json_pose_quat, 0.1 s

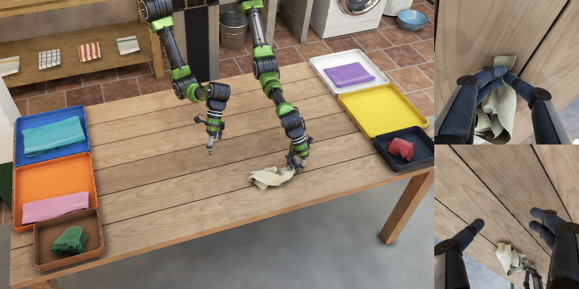R 657 -142 137, 0 0 -100, -81 58 0, 72, tips 0 -45 146, 12 44 147, -12 44 147. L 801 183 26, 0 0 -100, 93 36 0, 0, tips 0 3 145, 12 -9 147, -12 -12 146. Base. Camera 1743 -484 1393, -64 21 -74, 32 95 0
{"right": {"position": [0.657, -0.142, 0.137], "rotation": [0.002, -0.456, 0.890, 0.000], "gripper": 0.072, "thumb": [0.000, -0.045, 0.146], "index": [0.012, 0.044, 0.147], "middle": [-0.012, 0.044, 0.147]}, "left": {"position": [0.801, 0.183, 0.026], "rotation": [0.001, 0.565, 0.825, 0.000], "gripper": 0.000, "thumb": [0.000, 0.003, 0.145], "index": [0.012, -0.009, 0.147], "middle": [-0.012, -0.012, 0.146]}, "base": [0.000, 0.000, 0.000]}

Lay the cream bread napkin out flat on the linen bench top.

{"right": {"gripper": 0.073, "index": [0.012, 0.045, 0.147]}, "left": {"position": [0.797, 0.186, 0.037], "thumb": [0.000, -0.005, 0.142], "index": [0.012, -0.002, 0.144], "middle": [-0.012, -0.008, 0.145]}}
